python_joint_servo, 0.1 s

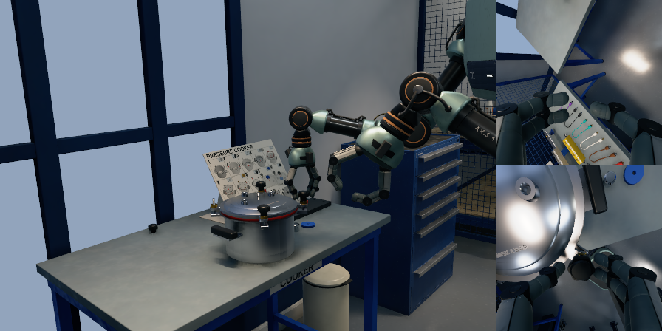R joints 29 -7 75 -6 -104 139, 564 -188 189, -1 0 -100, -73 -68 0, 39, tips 0 -28 146, 12 28 147, -12 27 147. L joints -12 28 141 19 -90 21, 438 282 319, 58 0 -81, -81 0 -58, 25, tips 0 22 130, 12 -20 131, -12 -20 130. Torso joints 943. Base. Camera 438 1131 556, 21 -96 -20, -98 -21 -4
right.servo_j([0.502, -0.114, 1.311, -0.102, -1.817, 2.423])
right.gripper.move(0.039)
right.move_thumb(0.000, -0.028, 0.146)
right.move_index(0.012, 0.028, 0.147)
right.move_middle(-0.012, 0.027, 0.147)
left.servo_j([-0.206, 0.492, 2.464, 0.328, -1.573, 0.375])
left.gripper.move(0.025)
left.move_thumb(0.000, 0.022, 0.130)
left.move_index(0.012, -0.020, 0.131)
left.move_middle(-0.012, -0.020, 0.130)
torso.move(0.943)
base.move(0.000, 0.000, 0.000)

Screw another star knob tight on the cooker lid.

right.servo_j([0.500, -0.117, 1.313, -0.107, -1.819, 1.894])
right.gripper.move(0.041)
right.move_thumb(0.000, -0.030, 0.146)
right.move_middle(-0.012, 0.029, 0.147)
left.servo_j([-0.207, 0.492, 2.465, 0.327, -1.573, 0.376])
left.move_index(0.012, -0.021, 0.130)
